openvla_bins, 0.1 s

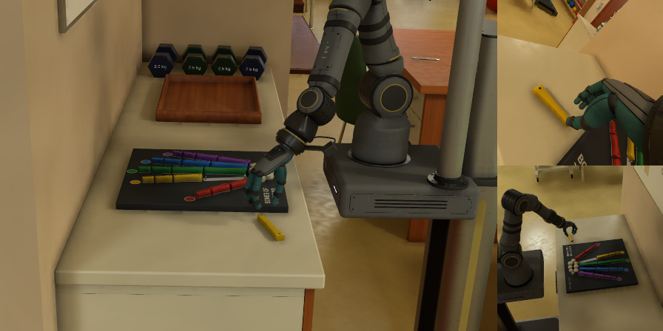R 34 73 1531, -7 94 34, -89 10 -45, 26, tips 12 20 105, 18 58 105, 3 58 106. Base. Camera 658, 4 -93 -35

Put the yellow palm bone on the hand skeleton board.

131 130 126 127 131 130 83 128 128 128 128 128 128 128 128 128 128 128 128
